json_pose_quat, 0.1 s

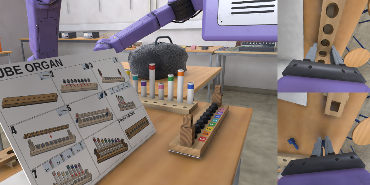R 586 -73 36, 1 0 -100, 89 45 1, 13. L 572 195 23, 0 0 -100, 100 7 0, 44. Base. Camera -26 604 330, 54 -80 -27, -83 -55 -2
{"right": {"position": [0.586, -0.073, 0.036], "rotation": [0.005, 0.524, 0.852, 0.003], "gripper": 0.013}, "left": {"position": [0.572, 0.195, 0.023], "rotation": [0.001, 0.681, 0.733, -0.001], "gripper": 0.044}, "base": [0.000, 0.000, 0.000]}

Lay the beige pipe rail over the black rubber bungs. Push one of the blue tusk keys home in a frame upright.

{"right": {"position": [0.583, -0.090, 0.073], "rotation": [0.001, 0.482, 0.876, -0.001], "gripper": 0.000}, "left": {"position": [0.572, 0.195, 0.032], "gripper": 0.034}}
